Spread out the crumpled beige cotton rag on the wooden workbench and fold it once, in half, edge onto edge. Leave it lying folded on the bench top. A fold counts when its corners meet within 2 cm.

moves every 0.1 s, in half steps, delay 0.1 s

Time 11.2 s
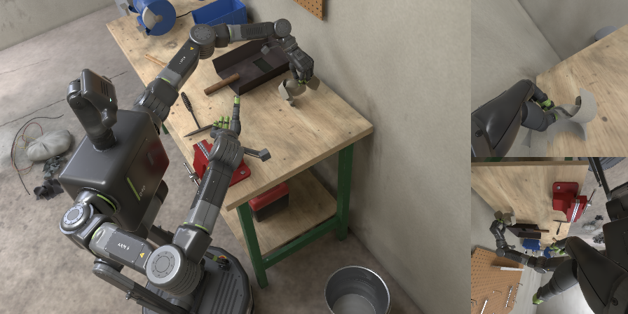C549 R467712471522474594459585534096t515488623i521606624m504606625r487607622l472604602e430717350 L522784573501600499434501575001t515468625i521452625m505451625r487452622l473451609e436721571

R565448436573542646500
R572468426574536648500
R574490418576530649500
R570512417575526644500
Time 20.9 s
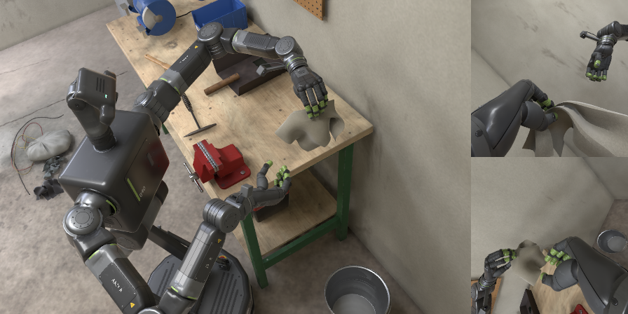C549 R492730428524502597583552479025t515527624i521567625m504567625r488567622l472570609e413750333 L521722468524573436490568573001t516467624i521451625m505451626r487452622l473451609e448715561

L496496499
hold
hold
hold
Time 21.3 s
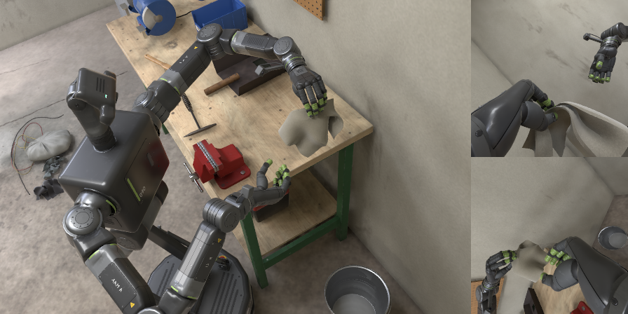C549 R492730428524500597582554480025t515527624i521567625m504567625r488567622l472570609e413750333 L521722468525571434488570570001t516467624i521451625m505451626r487452622l473451609e447716562

hold
hold
hold
hold
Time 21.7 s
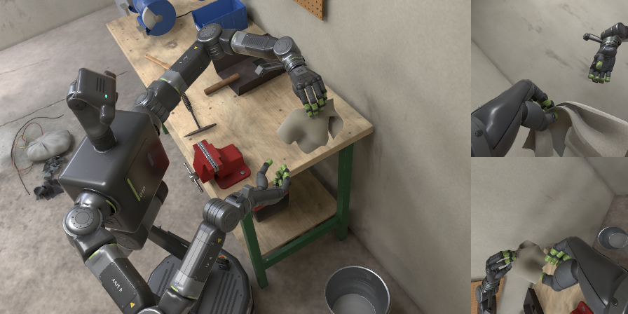C549 R492730428524500597582554480025t515527624i521567625m504567625r488567622l472570609e413750333 L521722468525571434488570570001t516467624i521451625m505451626r487452622l473451609e447716562

hold
hold
hold
hold
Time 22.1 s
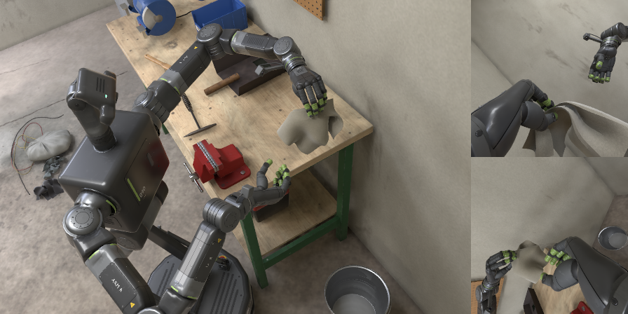C549 R492730428524500597582554480025t515527624i521567625m504567625r488567622l472570609e413750333 L521722468525571434488570570001t516467624i521451625m505451626r487452622l473451609e447716562

hold
hold
hold
hold
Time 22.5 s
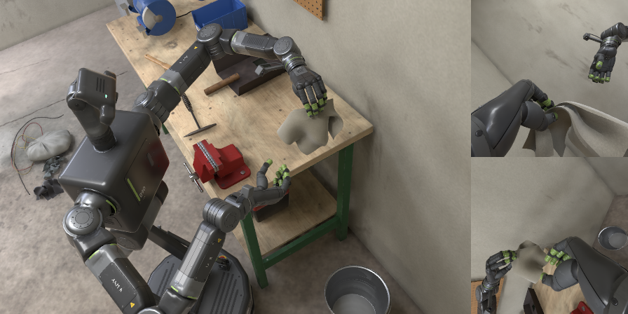C549 R492730428524500597582554480025t515527624i521567625m504567625r488567622l472570609e413750333 L521722468525571434488570570001t516467624i521451625m505451626r487452622l473451609e447716562

hold
hold
hold
hold
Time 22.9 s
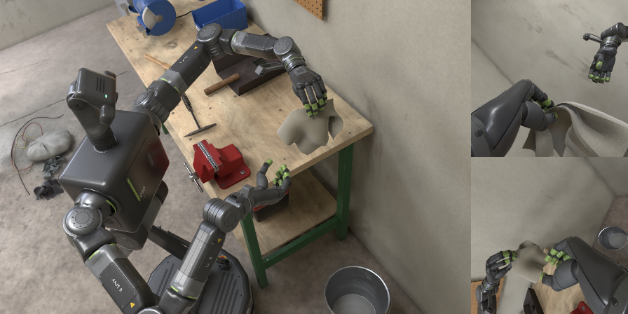C549 R492730428524500597582554480025t515527624i521567625m504567625r488567622l472570609e413750333 L521722468525571434488570570001t516467624i521451625m505451626r487452622l473451609e447716562

hold
hold
R499500496505502497500t500499500i500501500r500501500l500501500 L499490494500500502500
R503504490507506491500t500493500i500506500m500506500r500507500l500506500 L502480488501498504500
R511510483515510484500t500490500i500509500m500509500r500509500l500509500 L503464478505494507500
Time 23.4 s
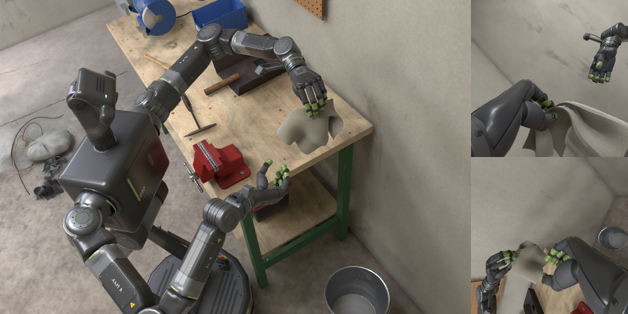C549 R492730428524499597582553480025t515527624i521567625m504567625r488567622l472570609e413750333 L521721468525571434488570570001t516467624i521451625m505451626r487452622l473451609e448716562

R515514478519514479500t500492500 L504452472509488509500
R516518476522516475500 L503440468512486512500
R518518476522518473500 L503436468512486514500
R520518477523518471500 L503436468512486514500
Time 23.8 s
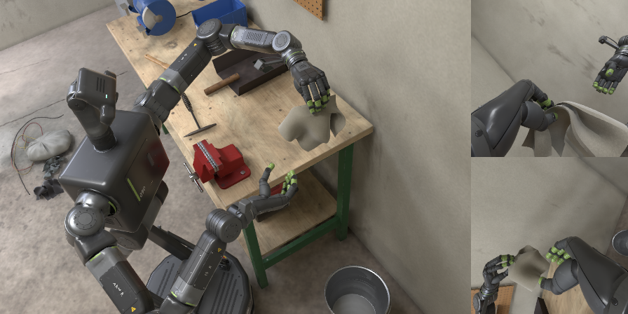C549 R496732424531485594587545478043t515518624i521576625m504576626r488576622l472578609e409761334 L523714464524576439479565573001t515467624i521451625m505451626r487452622l473451609e449708558

R522520477525518471500 L505440468512484514500
R521518479524518473500 L505442466510482514500
R521516479524518473500 L503446464508482513500e504448460
R521514481522518473500 L502452462506478511500e502454462
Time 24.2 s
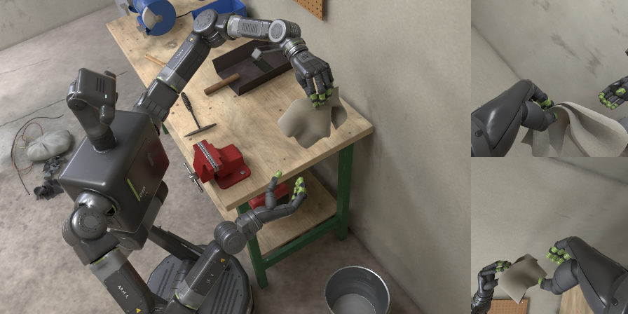C549 R501735420537464586591532474044t515518624i521576625m504576626r488576622l472579609e404779344 L524702458521582448465557574001t515467624i521451625m505451626r487452622l473451609e450694550

R523514483522520473500 L500460458502474510500e495452463
R524512485524520473500 L499466455500470510500e485446463
R524510487524518473500 L497472453497468508500e481442463
R526508490524518473500 L495476451495464505500e470434457
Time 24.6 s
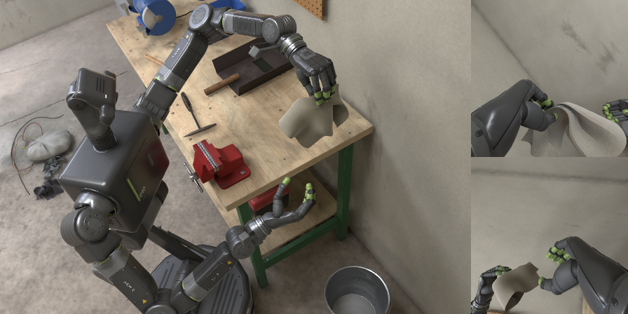C549 R506737416539445574592519466044t515518624i521576625m504576626r488576622l472579609e401795362 L525695450523585453448551568001t515467624i521451625m505451626r487452622l473451609e450685543

R526506492522518475500 L495482451493462505500e463428448
R526506492522516475500 L493484450493462505500e460428441
R524504491522516477500 L493486452493466507500e485456451
R523506493522516477500 L493486452495466507500e517496466
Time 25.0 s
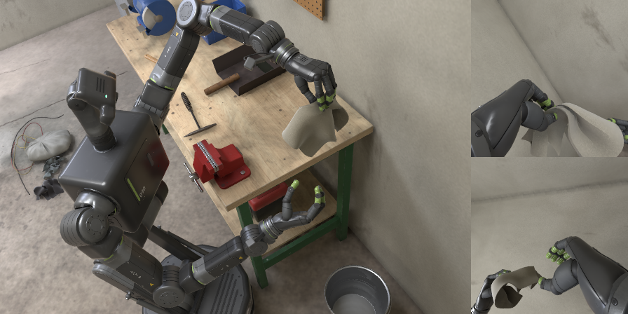C549 R511739414535428560590509458044t515518624i521576625m504576626r488576622l472579609e402800382 L525691441531585457431551551001t515467624i521451625m505451626r487452622l473451609e443672533

R525506496520516477500e531484561 L497488453493466505500e546528475
R523504495517512480500e533482537 L500484462493470503500e554540476
R515500494512510486500e527482522 L500486472494476501500e550542479
R507500495509506493500 L498490484496486501500e534530487
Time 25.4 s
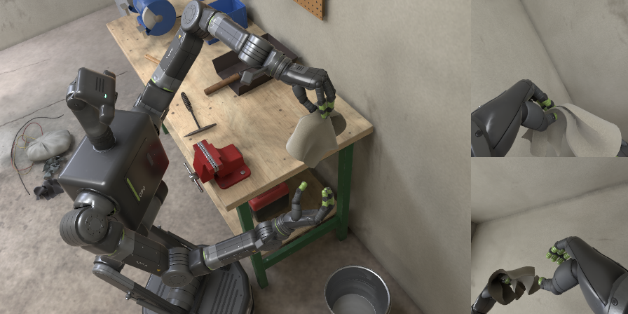C549 R516740413528416546586501449044t515518624i521576625m504576626r488576622l472579609e408798395 L525689432536584460420550533001t514467624i521451625m505451626r487452622l473451609e450674527

L495494493498494500500e515514494
Le504504499
L494496499
hold
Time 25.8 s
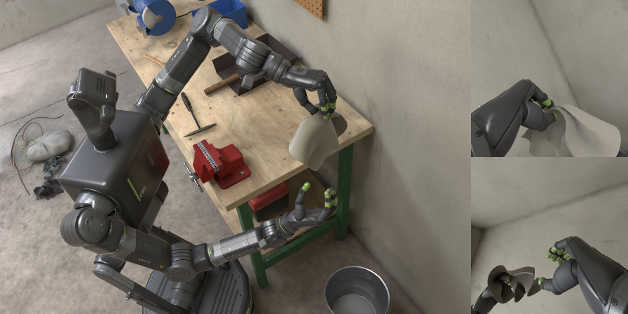C549 R517740412527413542585501447044t515518624i521576625m504576626r488576622l472579609e410796397 L525688431538584461418550527001t514467624i521451625m505450626r487452622l473451609e454678526

hold
hold
L497498495
L497498495e507506497
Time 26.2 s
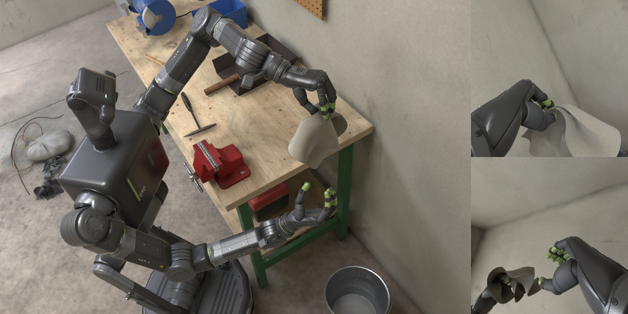C549 R518740412527413542585501447044t515518624i521576625m504576626r488576622l472579609e410796397 L525688431538584461418550527001t514467624i521451625m505450626r487452622l473451609e454678526

hold
hold
hold
hold
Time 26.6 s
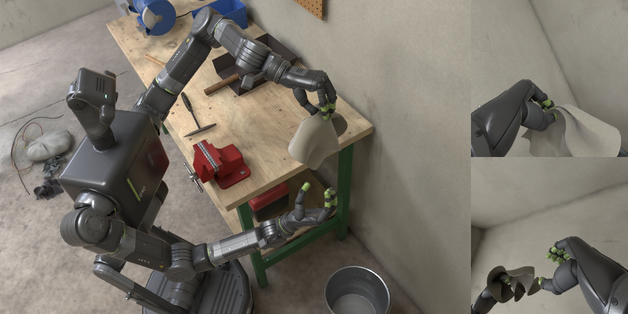C549 R517740412527413542585501447044t515518624i521576625m504576626r488576622l472579609e410796397 L525688430538584461418550527001t514467624i521451625m505450626r487452622l473451609e455679526

hold
hold
hold
hold
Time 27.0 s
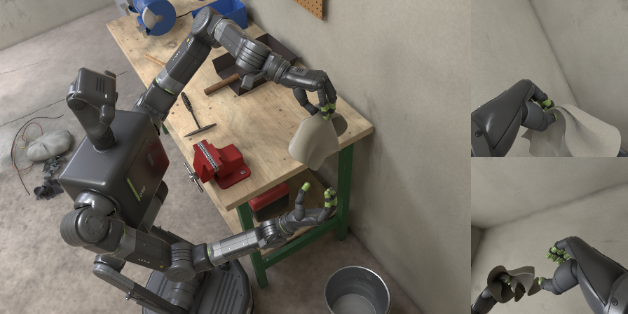C549 R517740412527413542585501447044t515518624i521576625m504576626r488576622l472579609e410796397 L526688430538584461418550527001t514467624i521451625m505450626r487452622l473451609e455679526

hold
hold
hold
R496492501499504494500
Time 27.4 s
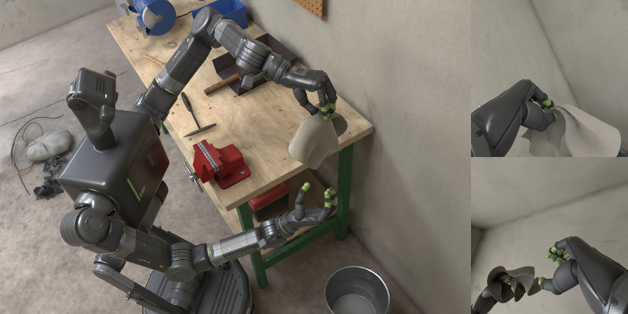C549 R517740412527413542585501447044t515518624i521576625m504576626r488576622l472579609e410796397 L526688430538584461418550527001t514467624i521451625m505450626r487452622l473451609e455679526

R497488504500510490500e515490508
R497480510499520482500e526480514
R498476512500526476500e536470516
R498468514500530472500e548458517
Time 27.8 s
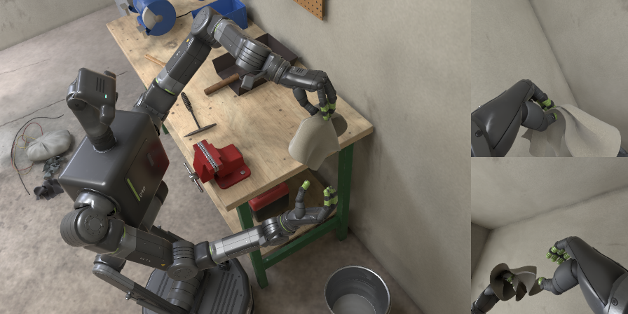C549 R517738413524412541581495442044t515518624i521576625m504576626r488576622l472579609e412795398 L525688430538584461418550527001t514467624i521451625m505450626r487452622l473451609e455679526

R498466516500532472500e553450514
R498464514500526476500e547452509
R498466514499518482500e538460504
R500464512500510490500e527472498
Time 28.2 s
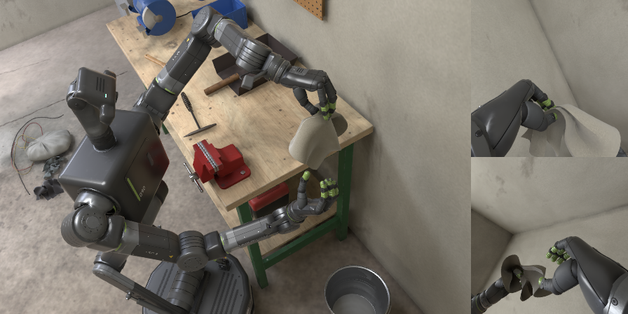C549 R517732416515408537565481427044t515518624i521576625m504576626r488576622l472579609e421786401 L526688430538584461418550527001t514467624i521451625m505450626r487452622l473451609e455678526

R502460514e521478495
R502460512e515482492
R500466510e513484492
R499478506e509490493
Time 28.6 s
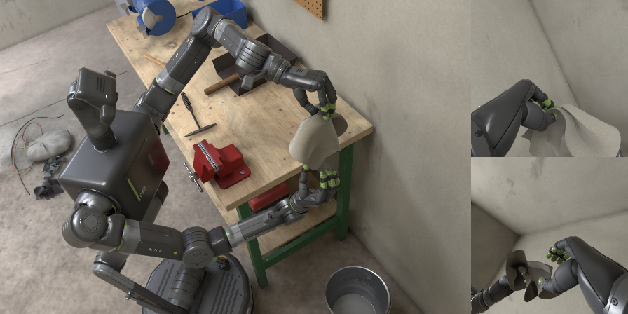C549 R518725419513408537561478424044t515518624i521576625m504576626r488576622l472579609e426781401 L525688430538584461418550527001t514467624i521451625m505450626r487452622l473451609e455679526

hold
hold
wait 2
Rt500504500i500497500m500497500r500497500l500498500
Rt500506500i500495500m500495500r500495500l500496500
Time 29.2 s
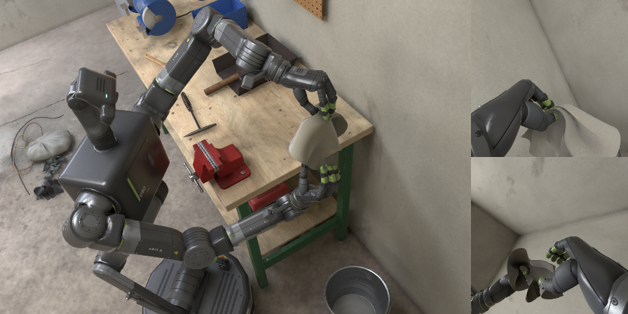C549 R518722420513408537561478424044t515518624i521576625m504576626r488576622l472579609e427780400 L526688430538584461418550527001t514467624i521451625m505450626r487452622l473451609e455679526

Rt500506500i500495500m500495500r500495500l500496500
Rt500505500i500495500m500495500r500495500l500496500
Rt500504500i500495500m500495500r500495500l500495500
Rt500504500i500495500m500494500r500495500l500495500
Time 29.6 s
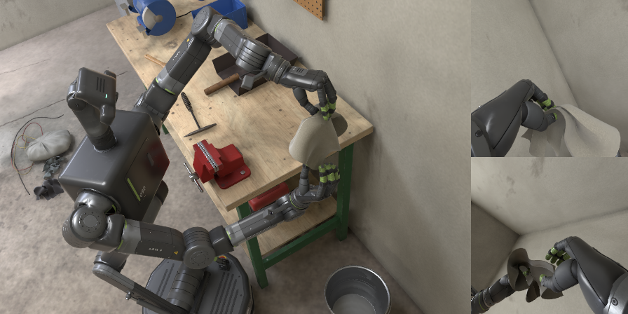C549 R518722420513408537561478424032t515524624i521571625m504570626r488571622l472574609e427780400 L526688430538584461418550527001t514467624i521451625m505450626r487452622l473451609e455679526

Rt500504500i500495500m500494500r500495500l500495500
Rt500504500i500495500m500494500r500495500l500495500
Rt500504500i500495500m500494500r500495500l500494500
Rt500504500i500495500m500494500r500495500l501494500
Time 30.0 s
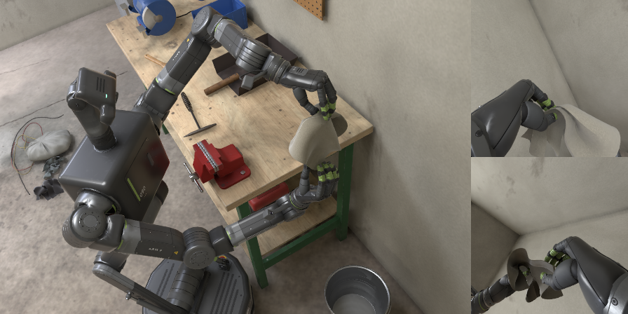C549 R518722420513408537561478424020t515529624i521564625m504563626r488564622l472568609e427780400 L526688430538584461418550527001t514467624i521451625m505450626r487452622l473451609e455679526

Rt500504500i500495500m500494500r500495500l501494500
Rt500505500i500495500m500494500r500495500l500494500
Rt500505500i500495500m500494500r500495500l500494500
Rt500505500i500494500m500494500r500494500l500494500
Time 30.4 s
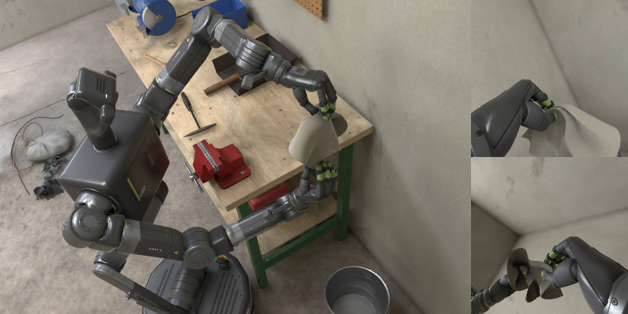C549 R518722420513408537561478424008t515534625i521558626m504556626r488558622l473560609e427780400 L526688430538584461418550527001t514467624i521451625m505450626r487452622l473451609e455679526

Rt500505500i500494500m500494500r500494500l500494500
Rt500505500i500494499m500495499r500494500l500494500
Rt500507499i500493498r500494500l500495500
Rt500508497i500495498m500496498
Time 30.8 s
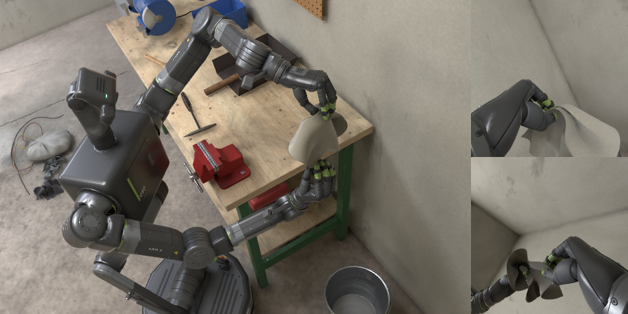C549 R518722420513408537561478424000t515536625i521553626m504550627r488552622l472553610e427780400 L526688430538584461418550527001t514467624i521451625m505450626r487452622l473451609e455679526

Rt501520493i499489496m501493497
Rt503531486i498484493m501490494
Rt504534484i498482492m501489494
hold
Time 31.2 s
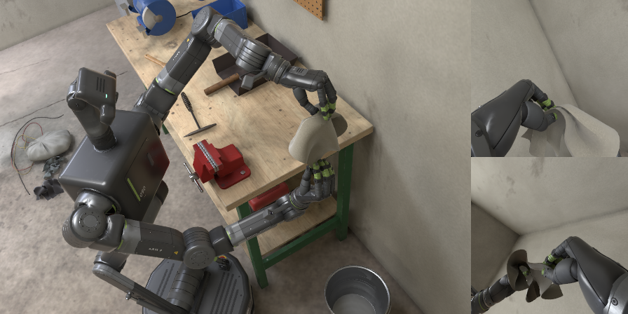C549 R518722420513408537561478424000t515537625i522551626m504550627r488547622l472549610e427780400 L526688430538584461418550527001t514467624i521451625m505450626r487452622l473451609e455679526

hold
hold
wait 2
R495496495497498504500 L496500499500500502500
R493494493495496509500e488518472 L493504503499500504500
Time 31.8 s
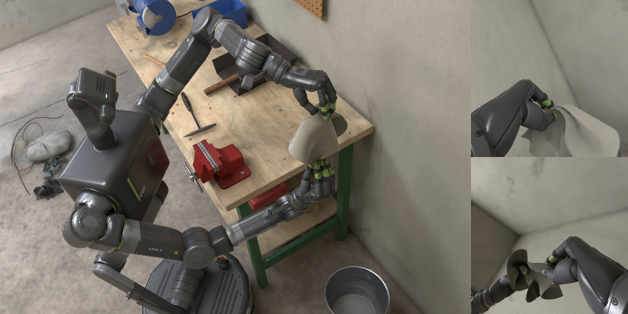C549 R518722420513408537561478424000t515538625i519552626m505549626r488547622l472549610e427780400 L526688430538584461418550527001t514467624i521451625m505450626r487452622l473451609e455679526

R490492488487492516500e477528448 L491510507497502506500
R486488488482486524500e468532430 L488514510495502507500
R482486485477482531500e460532415 L490518515494502511500
R480484485474480537500e459526411 L487522516494502513500
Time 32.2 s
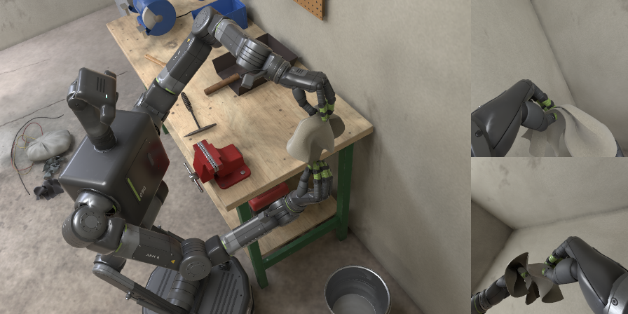C549 R517721418520413544567480429000t515538625i519552626m505549626r488547622l472549610e422785391 L524690432535584459416547527001t514467624i521451625m505450626r487452622l473451609e455680528

R478484483472478538500e458524427 L487526518494502513500
R478480485472476540500 L487524518492504513500
R478478485472476540500 L489526521492504513500
R478478487470476538500e482522536 L487524518494504513500
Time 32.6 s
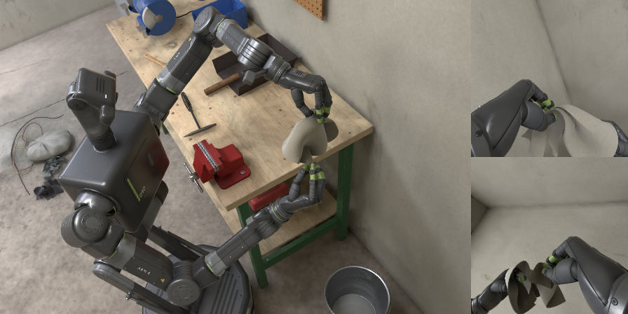C549 R514719416533429563581487443000t515538625i519552626m505549626r488547622l472549610e414791378 L522695435527585455413541526001t514467624i521451625m505451626r487452622l473451609e455683533

R480482485470476538500e500498498 L487526520494502513500
R485484482470478540500t504532485e515472438 L487526518494502515500
R485482480472478540500e520450396 L487526516494502515500
R485482482472478540500e521428374 L488526514494504513500
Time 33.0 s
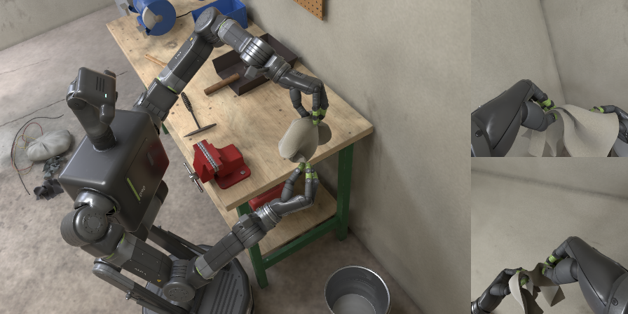C549 R511716414536453580591500459000t515538625i519552626m505550626r488547622l472549610e413792378 L520701439518585450410534526001t514467624i521451625m505451626r487452622l473451609e455687538

R484480485468480536500e523416386 L488526514492504513500
R485480492465484531500e526414411 L488528514492502513500
R488480500458488522500e528418437 L486528510492502513500
R489478506454492513500 L489532506494502513500
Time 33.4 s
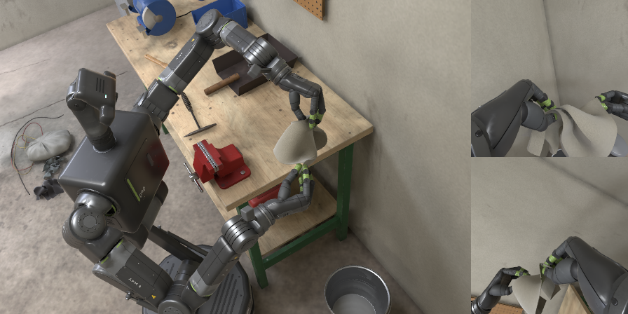C549 R508714411534480592594516469000t515539625i519552626m505550626r488547622l472549610e418777356 L518707442509583445407527526001t514467624i521451625m505451626r487452622l473451609e455692543

R490476511449494504500 L488536502494504513500
R492478513447494502500 L488534498494504513500
R494478515445496500500 L488534496494504513500e499506508
R491478517445496500500 L488534498494502513500e497502508
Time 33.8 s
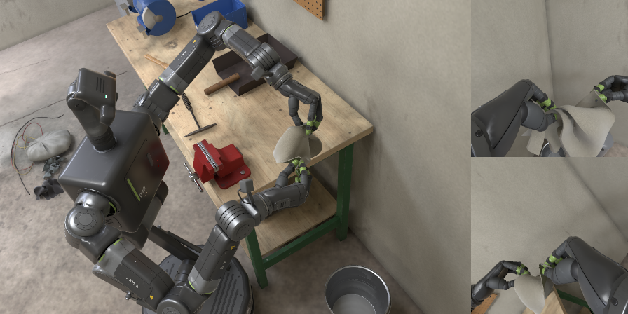C549 R507712414530514594594511469000t515539625i519552626m505550626r488547622l472549610e423761349 L516714443500581441406520527001t514467624i521451625m505451626r487452622l473451609e455696545

R491478519445496500500 L486536498492502513500e495502507
R491478519447496500500 L486536498492502513500e497504506
R491478519445496500500 L488536498492502513500e499506504
R491478519445496500500 L488534498494502513500
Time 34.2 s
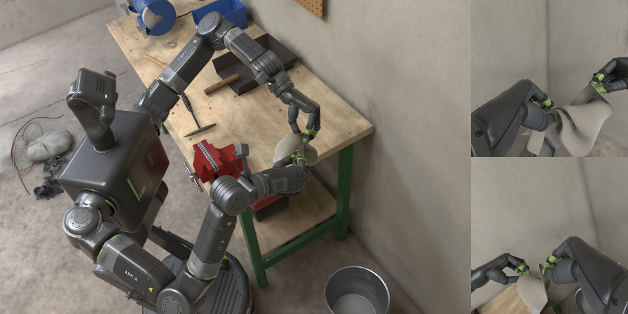C549 R506709417527547584595499470000t515539625i519552626m505550626r488547622l472549610e429745348 L513721442492578437405512527001t514467624i521451625m505451626r487452622l473451609e454696547

R491480521445496500500 L488538498494504513500
R493482521449496500500 L488534496494504513500e502506502
R493482519454496499500 L488532496494502511500e500500502
R492486515460498500500 L488526496495502509500e500498500
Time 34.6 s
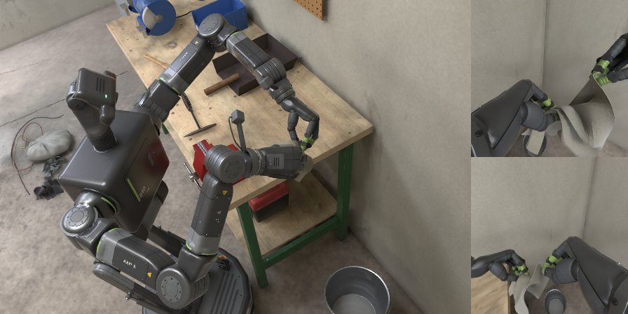C549 R505707420525574562596489475000t515539625i519552626m505550626r488547622l472549610e433729351 L511728442484573434404505529001t514467624i521451625m505451626r487452622l473451609e455698548

R493488509470498500500 L490518497e500502502
R495492505480498499500 L494512499497500504500
R496494501 L494504497500500502500
R496496499
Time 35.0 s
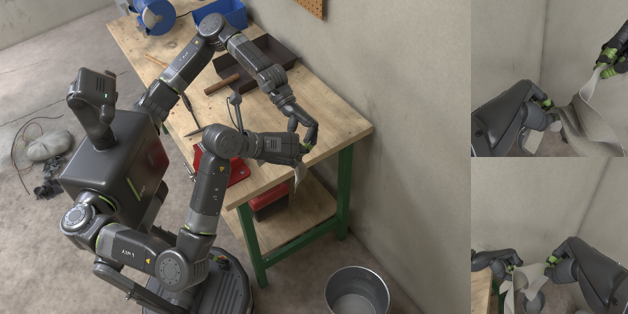C549 R504705422524586544596483480000t515539625i519552626m505550626r488547622l472549610e434720355 L510733441480570432405501530001t514467624i521451625m505451626r487452622l473451609e454698548

hold
hold
hold
hold
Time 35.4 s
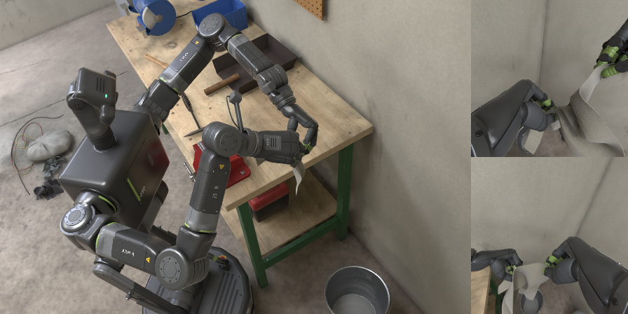C549 R504705422525587543596483480000t515539625i519552626m505550626r488547622l472549610e435720356 L510733441479570432405501530001t514467624i521451625m505451626r487452622l473451609e454698548

L496496501
hold
hold
hold
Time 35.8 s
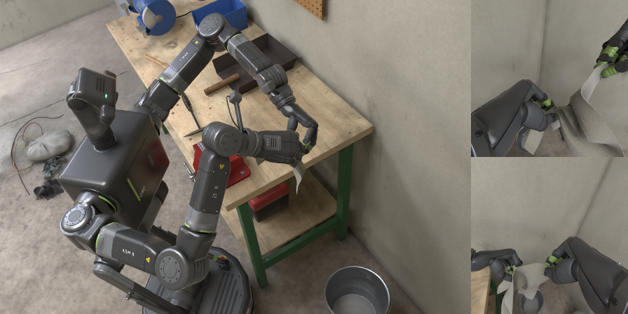C549 R504705422525587543596483480000t515539625i519552626m505550626r488547622l472549610e435720356 L510733442479570432405501530001t514467624i521451625m505451626r487452622l473451609e454698548

hold
hold
hold
hold
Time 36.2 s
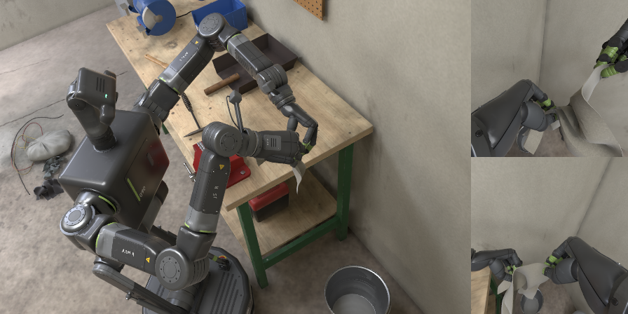C549 R504705422525587543596483480000t515539625i519552626m505550626r488547622l472549610e435720356 L510733442479570432405501530001t514467624i521451625m505451626r487452622l473451609e454698548

hold
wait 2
L498504500
L498510502t504474490i498511495m499504497r500497501l498496501
L499512506t502492497i500492501m499490500r499486501l497485502
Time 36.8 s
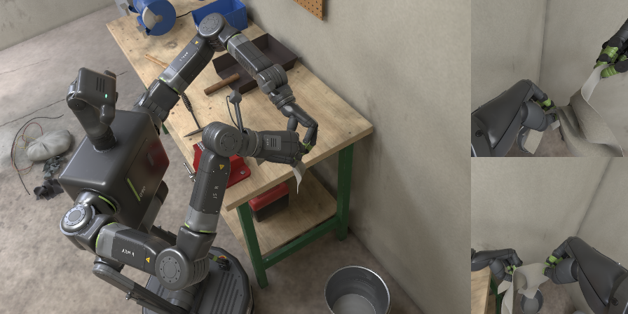C549 R504705422525587543596483480000t515539625i519552626m505550626r488547622l472549610e435720356 L510733442479570432405501530001t514467624i521451625m505451626r487452622l473451609e454698548

L500510510t501511500i500480501m499480500r499477500l498478501
L505512523t501518501i501477501m500475501r500478499l501476499
L510514540t501520501i500482499m500483499r501486499
L520516568498500502500t500509500i500489499m500492499r501493499e478524537
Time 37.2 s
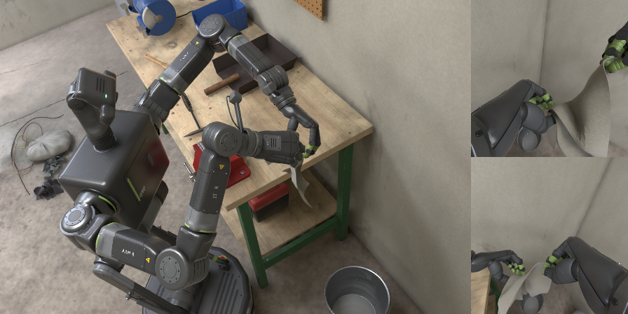C549 R504705422525587543596483480000t515539625i519552626m505549626r488547622l472549610e435720356 L510736444479570432405501530026t515474624i521434626m504432626r486431622l471430611e454700550

L525518587494498501500l501497499e469528546
L526524593485492504500i500498500e464538553
L524530584479488505500e466546550
L518530567477488507500e472546540
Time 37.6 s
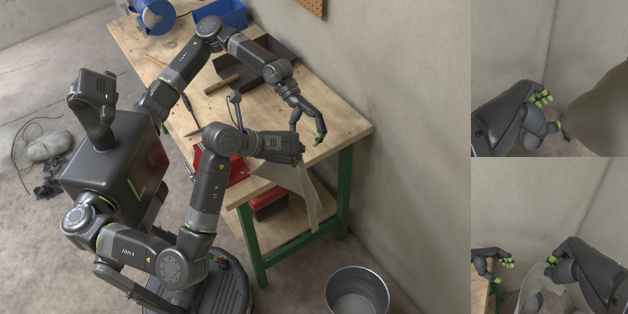C549 R504705422525587543596483480000t515539625i519552626m505549626r488547622l472549610e435720356 L515740459480567429404501528044t515483624i521424625m504424625r487424621l472421609e448706559

L512520542483492506500
L503508519491496503500
L499500504
hold
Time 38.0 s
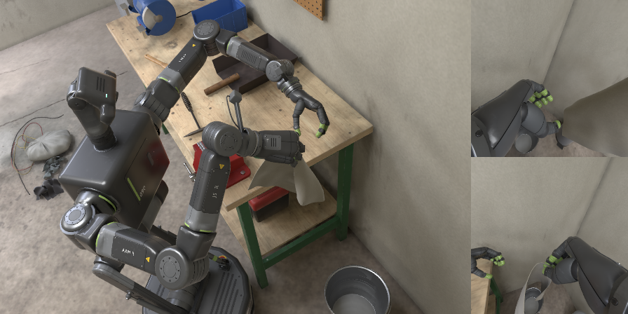C549 R504705422525587543596483480000t515539625i519552626m505549626r488547622l472549610e434720356 L519744469482557420402500522044t515483624i521424625m504424625r487424621l472421609e444713565

hold
hold
hold
hold
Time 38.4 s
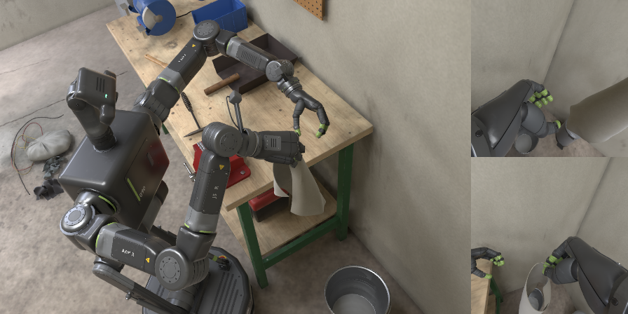C549 R504705422525587543596483480000t515539625i519552626m505549626r488547622l472549610e434720356 L519745469482557420402501522044t515483624i521424625m504424625r487424621l472421609e444714565

hold
hold
hold
hold
